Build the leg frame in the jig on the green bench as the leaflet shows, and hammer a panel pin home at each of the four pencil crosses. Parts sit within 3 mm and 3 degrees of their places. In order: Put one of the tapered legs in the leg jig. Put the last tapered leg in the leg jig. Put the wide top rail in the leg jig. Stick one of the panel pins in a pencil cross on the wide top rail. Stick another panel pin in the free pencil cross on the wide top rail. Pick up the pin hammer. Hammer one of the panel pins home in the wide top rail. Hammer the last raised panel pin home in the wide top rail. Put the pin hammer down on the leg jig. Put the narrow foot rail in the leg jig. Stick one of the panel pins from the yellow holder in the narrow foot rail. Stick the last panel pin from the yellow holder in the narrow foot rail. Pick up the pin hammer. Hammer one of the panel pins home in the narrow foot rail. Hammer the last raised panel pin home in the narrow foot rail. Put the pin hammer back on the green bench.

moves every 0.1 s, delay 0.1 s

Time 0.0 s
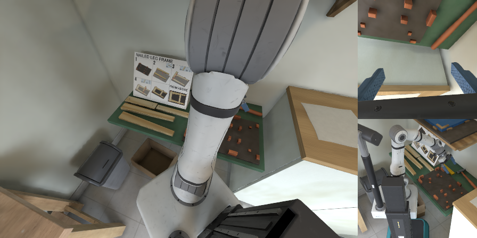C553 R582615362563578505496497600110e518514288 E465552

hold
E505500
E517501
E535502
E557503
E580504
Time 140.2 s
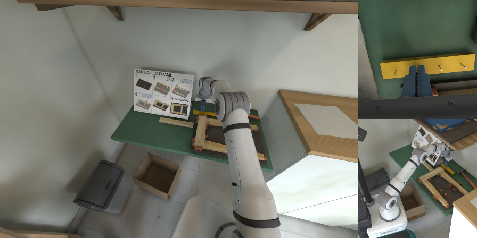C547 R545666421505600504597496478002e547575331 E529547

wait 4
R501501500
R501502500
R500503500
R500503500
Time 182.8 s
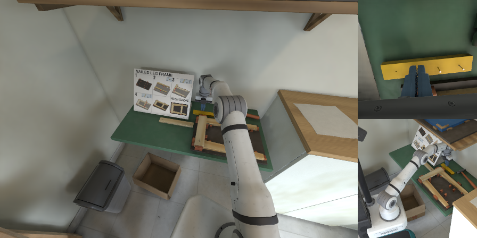C547 R546665422505600499597495478002e547580333 E529547

hold
hold
R501501499
R501501500
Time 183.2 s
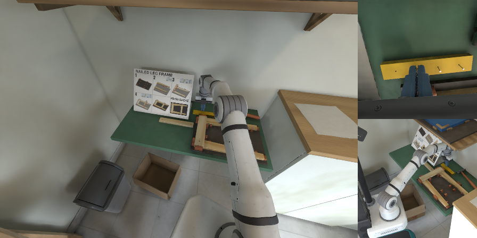C547 R546665422505600499597495478002e547579333 E529547

R500501500
hold
R500502500
hold
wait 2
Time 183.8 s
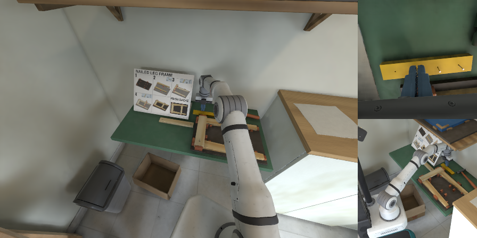C547 R546666422505600499597495478002e547580333 E529547

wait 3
R499501500
hold
hold
R499501500
hold
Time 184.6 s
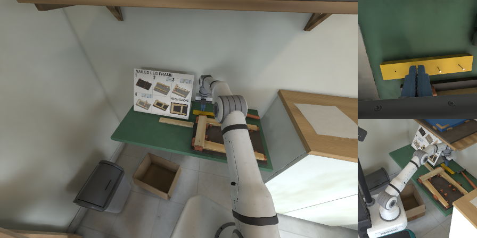C547 R546666422505600499597495478002e547580333 E529547

hold
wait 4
R499500500
R499499500
hold
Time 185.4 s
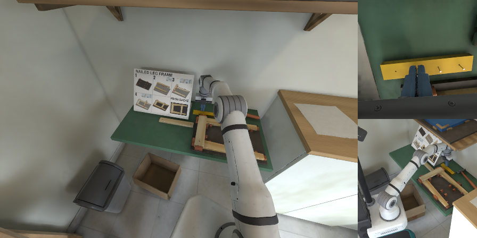C547 R546666422505600499597495478002e547580333 E529547

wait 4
R501499500
R501500500
hold
R500502499
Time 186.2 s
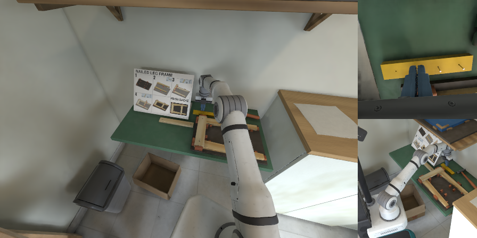C547 R546665422505600499597495478002e547580333 E529547

hold
hold
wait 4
R500500500
R499499500
